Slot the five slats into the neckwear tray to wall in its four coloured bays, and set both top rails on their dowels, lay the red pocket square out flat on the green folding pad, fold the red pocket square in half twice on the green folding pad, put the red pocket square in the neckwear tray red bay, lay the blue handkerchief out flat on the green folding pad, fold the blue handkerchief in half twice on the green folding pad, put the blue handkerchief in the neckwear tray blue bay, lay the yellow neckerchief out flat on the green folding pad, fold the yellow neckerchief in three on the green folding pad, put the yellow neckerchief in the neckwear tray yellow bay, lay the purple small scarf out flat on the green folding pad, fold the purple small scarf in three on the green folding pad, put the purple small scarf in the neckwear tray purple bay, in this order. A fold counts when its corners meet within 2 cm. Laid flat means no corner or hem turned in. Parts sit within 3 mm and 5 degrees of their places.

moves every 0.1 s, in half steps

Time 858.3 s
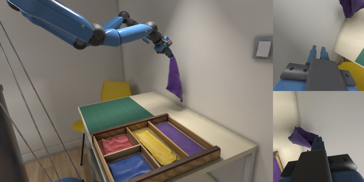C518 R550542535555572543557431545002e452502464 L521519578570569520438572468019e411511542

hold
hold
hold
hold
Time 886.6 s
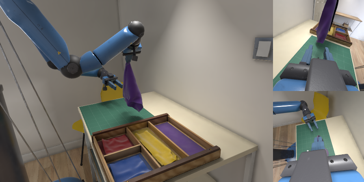C518 R484539507476567570593496536002e431531438 L465586538561530427423500436041e370538537

R499500499500480500500
R499498499500482500500
R499498499500484500500
R500498500500488500500
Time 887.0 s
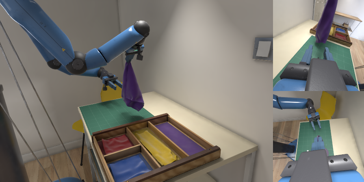C518 R484539506465567566586496551002e436528440 L465586538561530427423500436041e370538537

R500500500500492500500
hold
hold
hold
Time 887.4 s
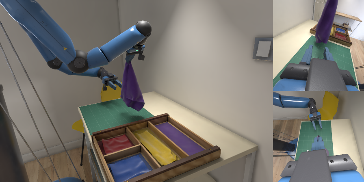C518 R484539506462567564584496554002e437527440 L465586538561530427423500436041e370538537

hold
hold
hold
hold
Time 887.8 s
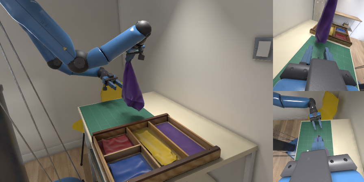C518 R484539506462567564584496554002e437527440 L465586538561530427423500436041e370538537

hold
hold
hold
hold
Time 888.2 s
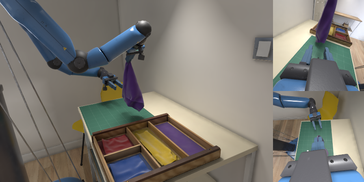C518 R484539506462567564584496554002e437527440 L465586538561530427423500436041e370538537

hold
hold
hold
hold
hold
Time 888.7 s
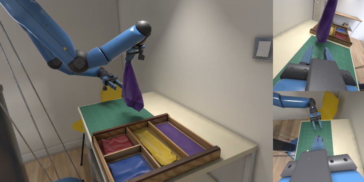C518 R484539506462567564584496554002e437527440 L465586538561530427423500436041e370538537

hold
hold
hold
hold
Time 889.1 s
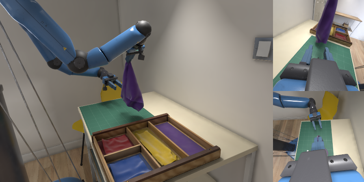C518 R484539506462567564584496554002e437527440 L465586538561530427423500436041e370538537

hold
hold
hold
hold
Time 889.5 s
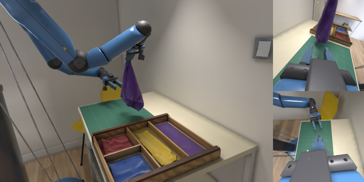C518 R484539506462567564584496554002e437527440 L465586538561530427423500436041e370538537

hold
hold
hold
hold
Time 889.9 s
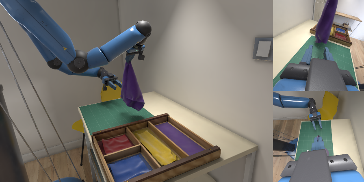C518 R484539506462567564584496554002e437527440 L465586538561530427423500436041e370538537

hold
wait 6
R500500500501496496500
R500500500504492493500
R500500500505490491500
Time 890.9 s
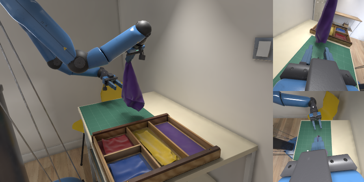C518 R484539506462567564582492557002e437527440 L465586538561530427423500436041e370538537

R500500500508488488500
R499498499508486485500
R499498499508484485500
R500500500509484484500
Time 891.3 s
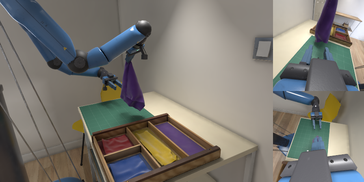C518 R484539506462567564574480565002e437527440 L465586538561530427423500436041e370538537

R500500500509484484500
R500500500509484484500
R500498500511484485500
R499498499511484485500
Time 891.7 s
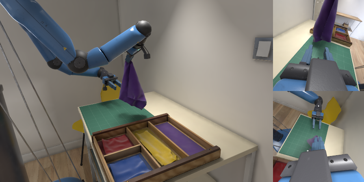C518 R484539506462567564562466571002e437527440 L465586538561530427423500436041e370538537

R499500499508484485500
R500500500508484485500
R500498500509484484500
R500498500509484484500
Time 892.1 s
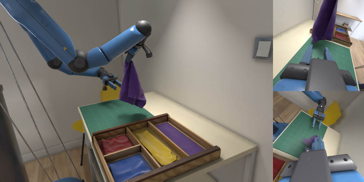C518 R484539506462567564548455575002e437527440 L465586538561530427423500436041e370538537

R500500500509484484500
R500500500509484484500
R499500499511484485500
R499500499509486487500
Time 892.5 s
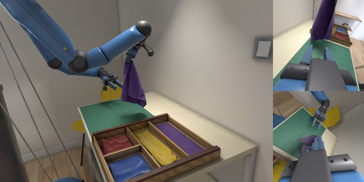C518 R484539506462567564533445577002e437527440 L465586538561530427423500436041e370538537

R500500500507490490500
R500498500505492491500
R500498500503494494500
hold
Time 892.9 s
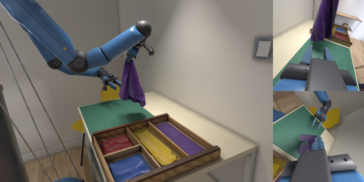C518 R484539506462567564525441576002e437527440 L465586538561530427423500436041e370538537

R499500501501498499500
hold
R499498499500500500500
hold
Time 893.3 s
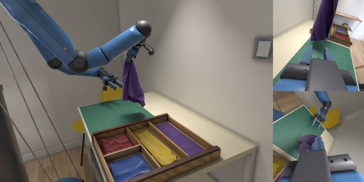C518 R484539506462567564525440576002e437527440 L465586538561530427423500436041e370538537

hold
R500500500
hold
hold
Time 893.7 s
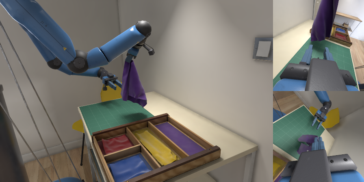C518 R484539506462567564525440576002e437527440 L465586538561530427423500436041e370538537

hold
hold
hold
hold
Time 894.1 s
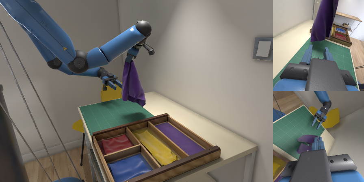C518 R484539506462567564525440576002e437527440 L465586538561530427423500436041e370538537

hold
hold
hold
hold
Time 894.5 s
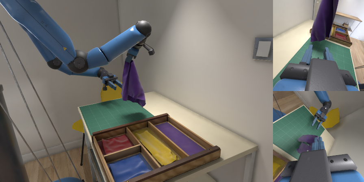C518 R484539506462567564525440576002e437527440 L465586538561530427423500436041e370538537

hold
hold
hold
hold
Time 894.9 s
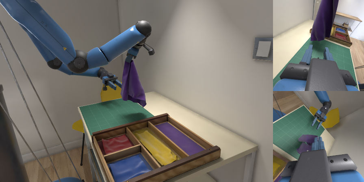C518 R484539506462567564525440576002e437527440 L465586538561530427423500436041e370538537

hold
hold
hold
hold
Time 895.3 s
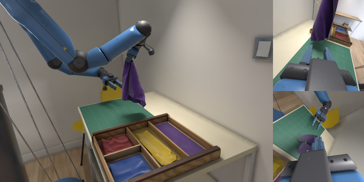C518 R484539506462567564525440576002e437527440 L465586538561530427423500436041e370538537

hold
hold
hold
hold
hold
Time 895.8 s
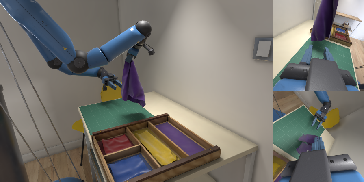C518 R484539506462567564525440576002e437527440 L465586538561530427423500436041e370538537

hold
hold
hold
hold
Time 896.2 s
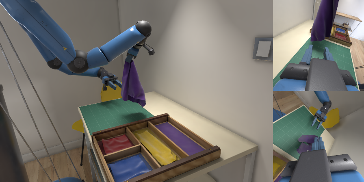C518 R484539506462567564525440576002e437527440 L465586538561530427423500436041e370538537

hold
hold
hold
hold
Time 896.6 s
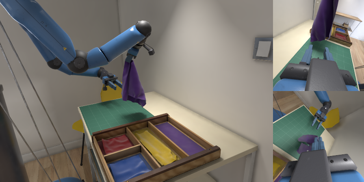C518 R484539506462567564525440576002e437527440 L465586538561530427423500436041e370538537

hold
hold
hold
hold
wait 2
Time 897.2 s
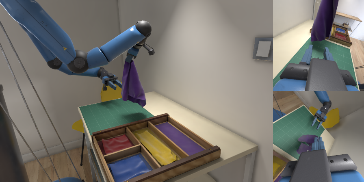C518 R484539506462567564525440576002e437527440 L465586538561530427423500436041e370538537

hold
hold
hold
hold
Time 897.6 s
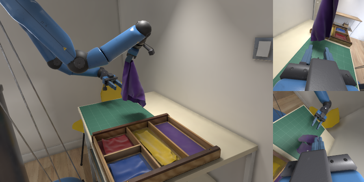C518 R484539506462567564525440576002e437527440 L465586538561530427423500436041e370538537

hold
hold
hold
hold
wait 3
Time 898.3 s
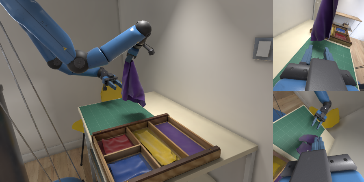C518 R484539506462567564525440576002e437527440 L465586538561530427423500436041e370538537

hold
hold
hold
hold
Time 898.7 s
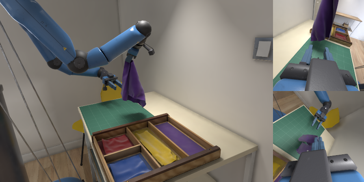C518 R484539506462567564525440576002e437527440 L465586538561530427423500436041e370538537

hold
hold
hold
hold
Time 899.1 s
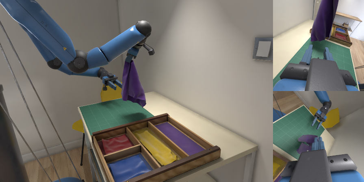C518 R484539506462567564525440576002e437527440 L465586538561530427423500436041e370538537

hold
hold
L499500499500500500494
L500500494500504500500
L501500487501508501500
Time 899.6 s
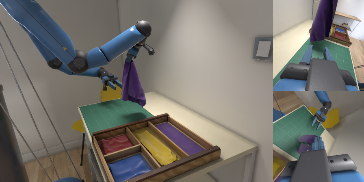C518 R484539506462567564525440576002e437527440 L465586537559530425422500438036e370537537

L503500479503514503504
L504500471504520501500
L504500469503522500500
L503500470503522503500
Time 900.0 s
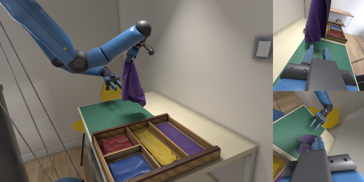C518 R484539506462567564525440576002e437527440 L466586532549533419415500448035e375535539

L503500470503522503500
L503500473504520501500
L502500480504516501500
L501500487501510501500
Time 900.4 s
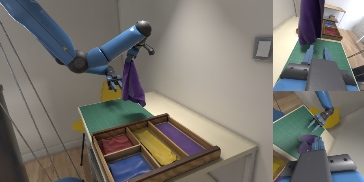C518 R484539506462567564525440576002e437527440 L466587526536536414407500462035e382532540

L501500493
hold
hold
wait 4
L501500496500502500500
